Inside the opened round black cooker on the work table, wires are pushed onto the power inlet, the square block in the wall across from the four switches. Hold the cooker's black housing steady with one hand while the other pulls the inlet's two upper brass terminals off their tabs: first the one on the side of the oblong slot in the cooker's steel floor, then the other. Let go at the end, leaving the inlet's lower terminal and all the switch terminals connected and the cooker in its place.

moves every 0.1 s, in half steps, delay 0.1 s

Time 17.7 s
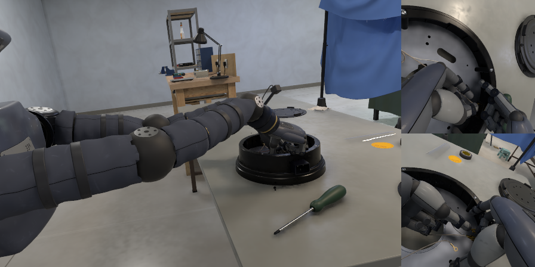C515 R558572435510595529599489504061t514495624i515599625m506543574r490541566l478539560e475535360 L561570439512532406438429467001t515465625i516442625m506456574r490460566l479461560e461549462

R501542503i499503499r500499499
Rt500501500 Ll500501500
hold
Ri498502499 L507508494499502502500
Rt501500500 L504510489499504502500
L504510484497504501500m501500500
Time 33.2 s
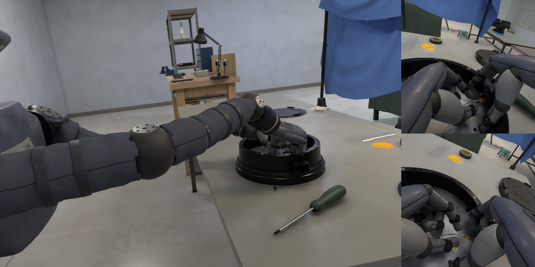C515 R558572435509595529599489504059t515495624i515595627m506544575r490540566l478539560e475534361 L555570439531557424405520476000t516462623i516444623m507457573r490460565l478461559e444580470

Rr500500501 L509510488t502480492i503518492m500500497r500500497l501500497
L509510493t503476488i504523488
Lt500503501i499496502m500500502r500500502l500500501
L508512497t501501501i498496502m500500502r500499501l500500501
Lt501507503i498493504m500500504r500500503l500500503
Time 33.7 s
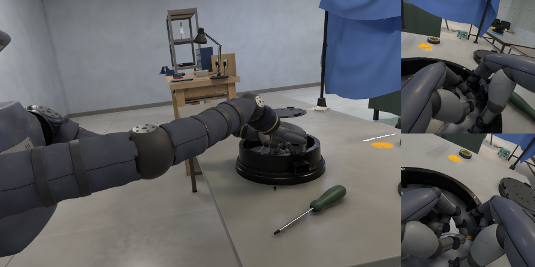C515 R558572435509595529599489504059t515495624i515595627m506544575r490540566l478539560e475534361 L555570437531557424405520476000t515459622i518448622m506457572r490460564l479461558e444580469

Lt500506502i499497503
Rr500501500 L509512499t500496499i500502499m500500501r500500501l500500501
L509508499t501490498i501508497m500500498r500499498l500500499
Rm501500499 L507506498t501488497i501508496m500500497l500500498
Lt501490497i501508497m500500497r500500497l501500497
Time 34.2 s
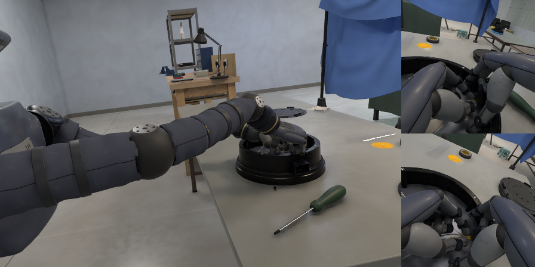C515 R558572435509595529599489504059t515495624i515595627m506544575r490540566l478539560e475534361 L556571436531557424405520476000t515460624i517445624m506457573r490459565l479461559e444580468

Lt501490497i501509497m500500497r500500497
Rm500499500 Lt502489496i502510496m500500497l501499498
R506508502499500502500 Lt502488496i502511496m500500497r500500497l500500498
Rr501500501 Lt502487495i502512495m500500497l500500498
R506508502 Lt501486494i502513495m500500497r500500497l500500498
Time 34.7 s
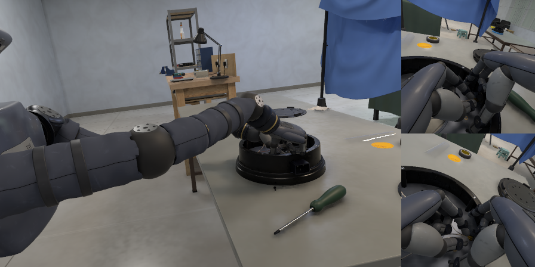C515 R559572435510596527599488504059t515495624i515595627m506543574r490541566l478539560e475534361 L556571436531557424405519476000t516459624i517446624m506456569r490459561l479460555e444580468

hold
L502504501m500500497r500499497l500499498
R501514498503500503500 Lt501483493i503516493m500500497
R498532499508500507500r499500500 L504506501t501482493l500499498
R496546499509502510500 L504508501t500486495i502512495m500499498r500499499l500499499
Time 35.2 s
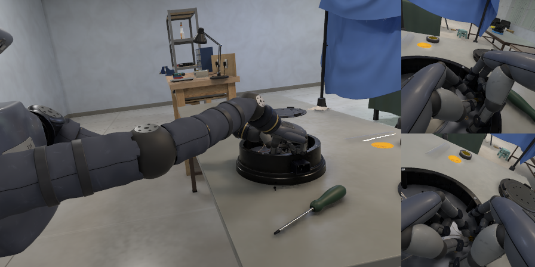C515 R559572435509595529599489504059t515495624i515595627m506543574r491540567l478539560e475534361 L556571436531557424405519476000t516459623i516446625m507456564r490459557l478460552e444580468

R498550499506502511500 Ll500499499
R499550502r501499499 L506508502t501487495i502513495r499499499
R499550502m500501500 Lr499499499
hold
Rm500501501r501498498
hold
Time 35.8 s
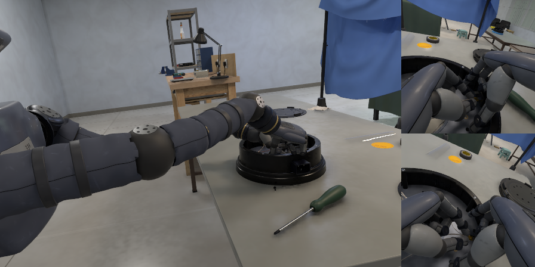C515 R558572435509595529599489504059t515495624i515595627m506544574r489541567l478539560e475534361 L556571436531557424405520476000t516458623i516444625m507455563r490457556l478458551e444580468

Rm499500501
L506508502
hold
Rr502498497
hold
Rm501500499 Lr500499500
L507508505t500490496i502512495m500500501r500500501l500500501
L506508507t499503501i500499501m500501511r500502508l501502506
Lt499496498i501506498m500501510r500503509l501502508
Lt500487495i502514495m500501505r500501505l501501504
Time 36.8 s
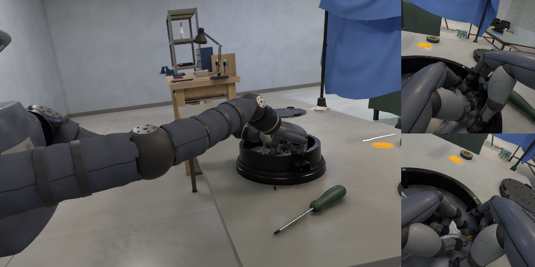C515 R558572435509595529599489505059t515495624i515595627m506544574r490540567l478539560e475534361 L556571437531557424405520476000t516459624i516444625m507456569r490459560l478460554e444580468

Rm500499500r502499496 Lt501482493i503518492m500500497r500499498l500499498
Li503517493m500500497r500500497l501500498
Lt501482493i503518492m500500497r500500497l501499498
Rr501499496 L504504500t501484494i503516493m500500497r500499497l501499498
Lt501480492i504520491r500499497l500500498
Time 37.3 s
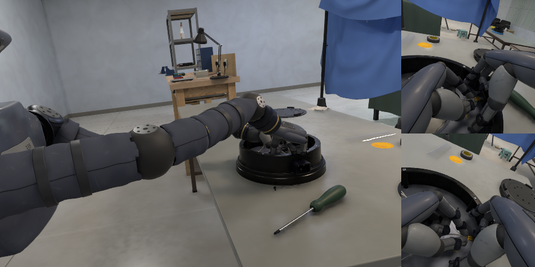C515 R559572435509595529599489505059t515495624i515595627m506543574r490541566l478539560e475534361 L556571437531557424405519476000t516458624i516445625m507456568r490459560l479459555e444580468

Rm499500501 L506506500t501484493i503516493m500500497l500500498
Rr501498497 Lt501486494i503514494m500500497r500499497l500500498
hold
Lm500499498l500499498
Rm500500499 Li502515494m500499498r500499499
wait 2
L504504500
L505502498
hold
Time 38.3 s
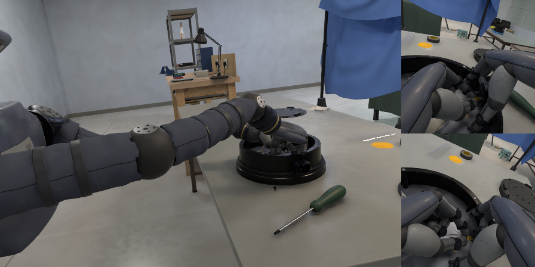C515 R559572435509595529599489505059t515495624i515595627m506543574r490540566l478539560e475534361 L556571437531557424405519476000t516458623i518445625m507455563r490457556l478458551e444580468

hold
L506502500t501483493i502518492
L506502502t501486495i502515494m500500502r500500501l500500501
Lt500496498i499508497m500501506r500503503l500501503
L507508503501500503500t500499500i495498501m499501511r500503510l501503509
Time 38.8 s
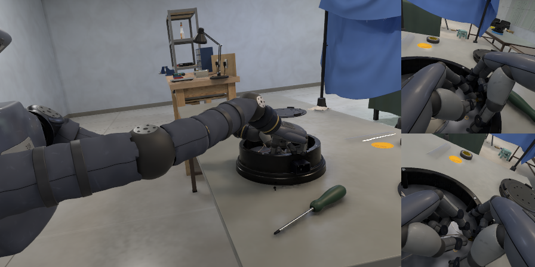C515 R559572435509595529599489505059t515495624i515595627m506543574r490540566l478539560e475534361 L556570436531557424405520476000t515458623i521449624m507455563r490457556l478458551e444580468

Lt502490496i498507497m499501507r500502507l501502506
Lt503479491i502516492m500500501r500499502l501500502
L506514500t505468484i505526485m500500497r500500497l501499497
Rr502498496 L507514498t505468483i505526484r500500497
Lm500500497r500500497l500500498
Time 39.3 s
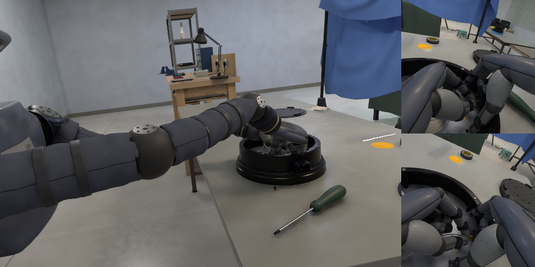C515 R559572435509595529599489505059t515495624i515595627m506543574r490540566l478539560e475534361 L556569436531557424405520476000t514458624i517450623m506456570r490459562l479460556e445579468

Lm500500497r500500497l500500498
Lm500500497l500500498
Li505526484m500500497r500499497l500499498
Lm500500497l500499498
Lm500499498
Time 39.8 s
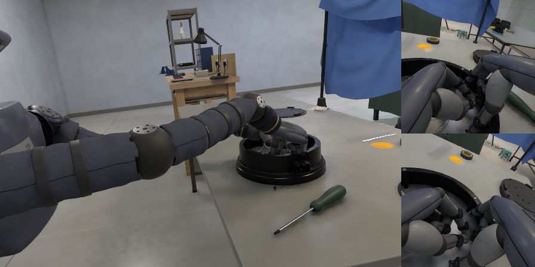C515 R558572435509595529599489505059t515495624i515595627m506543574r490540566l478539560e475534361 L556569436531557424405520476000t515456623i518450624m506456566r490460558l479460553e445579468

Rr501498496 L508516501i505526484
L507514503t504479490i503518490m500500502r500500501l500500501
L509510506t503495498i500503498m500503504r500501504l501502503
L509512506t501509501i498492501m500501506r500501508l500501504
L509516506t501510502i498490502l500501504
L507518503m500500503
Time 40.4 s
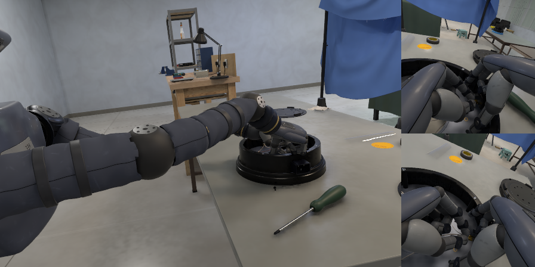C515 R559572435509595529599489505059t515495624i515595627m506543574r490540566l478539560e475534361 L556569436531558424405519476000t515460623i517447624m506457569r491460562l479460555e445579468

Lt500504501m500500502r500500502l500500502
Lm500500502r500500502l500500502
Lm500500502
Lm500500502l500500502
Lm500500502l501501502
Lm500499502
hold
Rr502499497
hold
L506508502
Rr501499497
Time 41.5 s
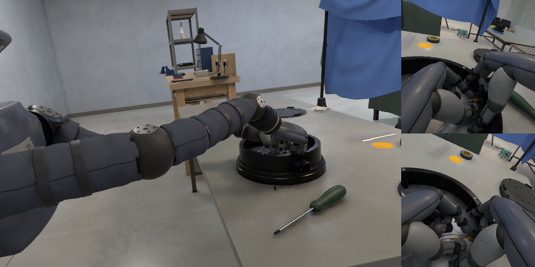C515 R559572435509595529599489505059t515495624i515595627m506543574r490540566l478539560e475534361 L556571437531558424405519476002t515466625i516440625m506456574r491460566l479461560e445579468

L506508502
hold
hold
Rr501499498
hold
L506504500
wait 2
L504506500
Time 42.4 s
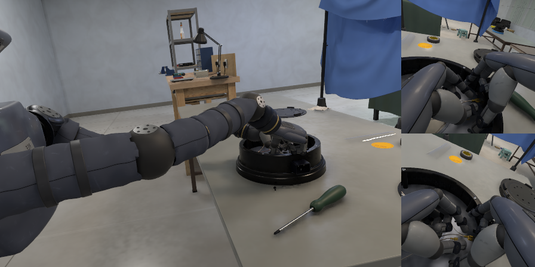C515 R559572435509595529599489505059t515495624i515595627m506543574r490540566l478539560e475534361 L556571437531558424405519476002t515466625i516440625m506456575r491460566l479461560e445579468

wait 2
L506508500t500494500i500505500
hold
Lt500494500i501505500
Lt500495500i501505500
L507506498t500493498i501506498
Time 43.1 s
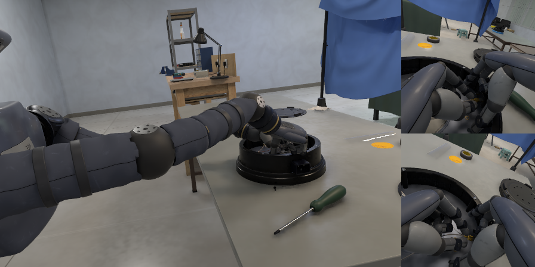C515 R559572435509595529599489505059t515495624i515595627m506543574r490540566l478539560e475534361 L556571437531558424405519476000t515461625i516444626m506456575r491460566l479461560e445579468

Lt502481492i503518492m500500497r500500497l500499498
Lt504467484i506531483l501500497
L505506498t505463481i507534481m500500497
Lt505464481m500500497r500500497l501500497
Lm500500497
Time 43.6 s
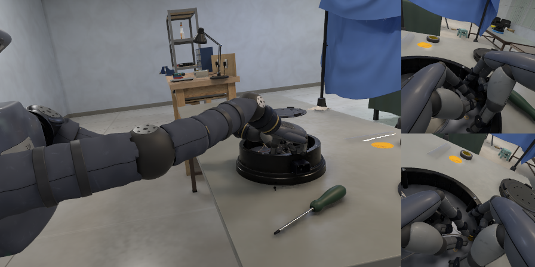C515 R559572435509595529599489505059t515495624i515595627m506543574r490540566l478539560e475534361 L556571436530558424405519476000t515458624i516446626m506456571r491460564l480461557e445580468

Li507534480m500500497r499500497l500500497
Lm500500497r499500497l500500498
hold
L507506503m500500497r500499497l500499498
L506506507
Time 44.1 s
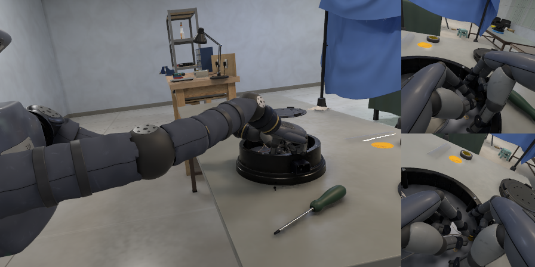C515 R559572435509595529599489505059t515495624i515595627m506543574r490540566l478539560e475534361 L556571436530558424405519476000t515458624i516446626m506456567r490460559l479461554e445580468

L504506510m500500497r500499498l500499498
L505506515
R498550499 L504506517
R499550497 L505504519m500499498r500499499l500499499
L503506514
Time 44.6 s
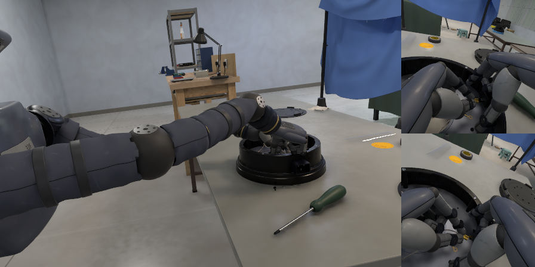C515 R558572435509595529599489505059t515495624i515595627m506543574r490540566l478539560e475534361 L556571439531558424405519476000t512457624i517446626m506456564r490459557l479460552e444579469

L504506510
L504508510t509483491i502509495r500499499
R498550499 L504506510t509483491i502509494
R497550501 L504508510t509487493i501507496m500501501r500499500
L504508510t508501500i499494502m500503504r500501504l500500503
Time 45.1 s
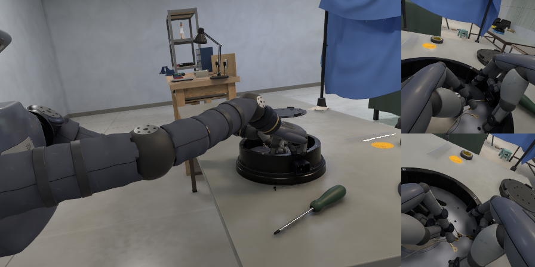C515 R558572435509595529599489505059t515495624i515595627m506543574r490540566l478539560e475534361 L555571442531558424405519476000t509444618i520465618m506454562r490458556l478459551e444579471

L503508508t505518505i496479507m500503509r500502508l501502507
L504510506t504524506i496474507m500502510r500502508
Lt505521506l500501503
Lm500500504l500500502
Lt505507502r500500502l500500502
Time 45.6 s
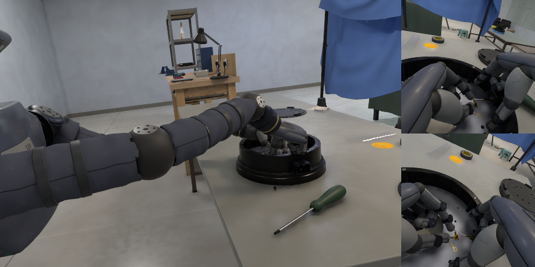C515 R558572435509595529599489505059t515495624i515595627m506543574r490540566l478539560e475534361 L555571443531558424405519476001t512465624i516441624m506456573r490460564l479460557e443579471

hold
hold
Rr501498497
hold
hold
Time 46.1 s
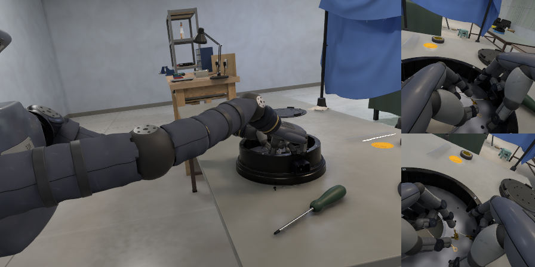C515 R558572435509595529599489505059t515495624i515595627m506543574r490540566l478539560e475534361 L555571443531558424405519476006t515469625i516438625m506457574r490460566l479461559e443579471

hold
hold
hold
hold
Rr501499497
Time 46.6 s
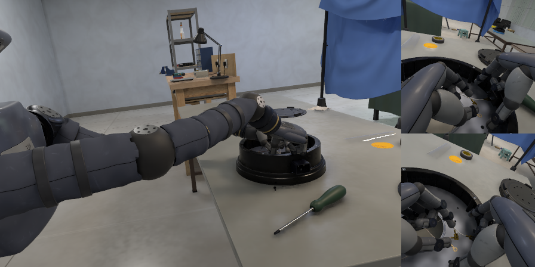C515 R558572435509595529599489505059t515495624i515595627m506543574r490540566l478539560e475534361 L555571443531558424405519476006t515469625i516438625m506457574r490460566l479461559e443579471

hold
hold
hold
hold
hold
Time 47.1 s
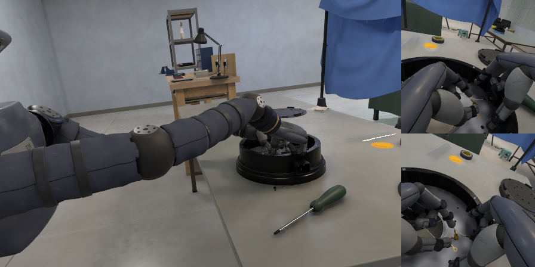C515 R558572435509595529599489505059t515495624i515595627m506543574r490540566l478539560e475534361 L555571443531558424405519476006t515469625i516438625m506457574r490460566l479461559e443579471

hold
hold
hold
hold
Rr502499497
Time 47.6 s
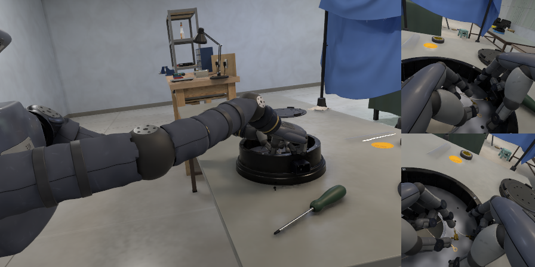C515 R558572435509595529599489505059t515495624i515595627m506543574r490540566l478539560e475534361 L555571443531558424405519476006t515469625i516438625m506457574r490460566l479461559e443579471

hold
R499544502t500498500i500506498 L505506504t500506500i499494501
R499524502 L505502509t500508500i499492501
R500508504 L504498512t500505500i500495500
R499502513 L500488511t500510500i500490500
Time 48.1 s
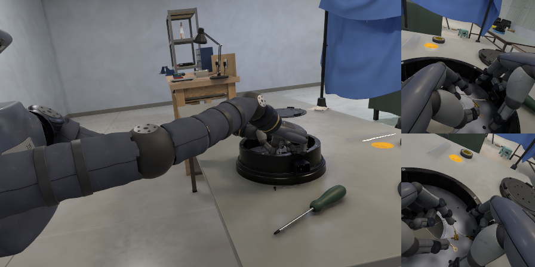C515 R559572435507595529600491504061t515493624i515596627m506543574r491540565l478539560e475534361 L555571444530558424405519476015t515474625i515432626m506457574r490460566l479461559e443579472

R495494519 L494474509t500516500i500483500
R492478520r499499499 L487458510t500516500
R494462510t500497500i500506498 L481448514
R496454500r499500501 L474446516
R498450493506500502500 L469452513
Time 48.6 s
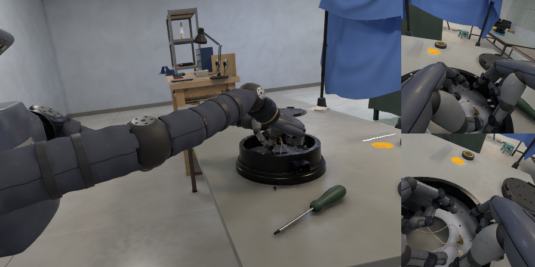C515 R557566439505595532600494503064t515491624i515597626m506543574r491539563l479539560e473531366 L552561448531558424405519476040t515491625i515415626m506457574r490460566l479461559e443577475

R501448487514498503500e518476455 L463456513
R503450477525496503500r499501501e532478424 L458460514
R499454465533496504500 L457462511
R495462457534496507500r500501501 L455466510
R495464453534496507500r500501501 L453464511
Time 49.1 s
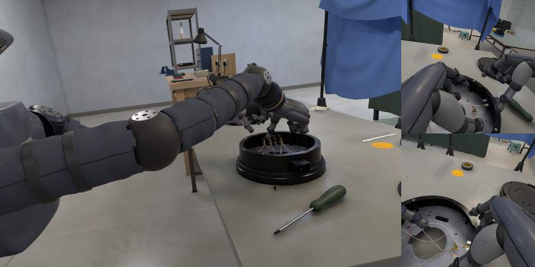C515 R557552433501587550600496504065t515490624i515598626m506543574r490540565l478539560e478526351 L541549451531558425405519476041t515492625i515415626m506457574r490460566l479461559e440576481

R494470450534496507500 L451470509
R493474448536494508500r500500501 L460478508
R495478448534494507500 L474488505
R495484457526496504500e501520438 L488494504
R496490473518498503500e497516458
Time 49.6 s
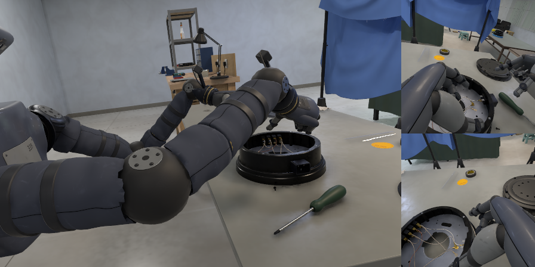C515 R556544421494568574600500508065t515490624i515598626m506543574r490540566l478539560e482533327 L531543453531558425405519476041t515492625i515415626m506457574r490460566l479461559e435576486

R498498488e498508482
Re499506497
R500500500
hold
hold
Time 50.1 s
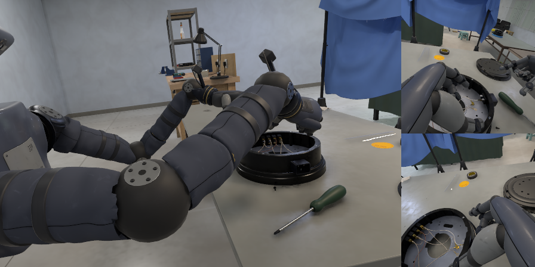C515 R555543418493563577600501508065t515490624i515598626m506543574r490540566l478539560e482535321 L531543453530558424405519476041t515492625i515415626m506457574r490460566l479461559e435576486

hold
L498498499
L496496499
L496494499
hold
L498500499
hold
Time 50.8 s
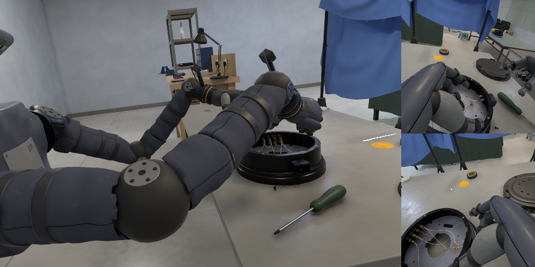C515 R555543418493563577600501508065t515490624i515598626m506543574r490540566l478539560e482535321 L531542453530558424405519476041t515492625i515415626m506457574r490460566l479461559e435576486

hold
hold
hold
hold
hold
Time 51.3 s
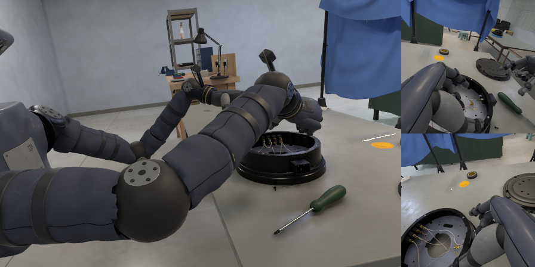C515 R555543418493563577600501508065t515490624i515598626m506543574r490540566l478539560e482535321 L530542453530558424405519476041t515492625i515415626m506457574r490460566l479461559e435576486

hold
hold
hold
hold
hold
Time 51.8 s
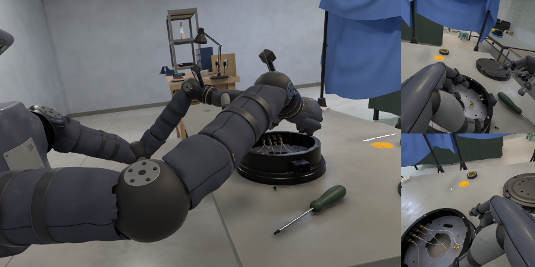C515 R555543418493563577600501508065t515490624i515598626m506543574r490540566l478539560e482535321 L530542453530558424405519476041t515492625i515415626m506457574r490460566l479461559e435576486

done
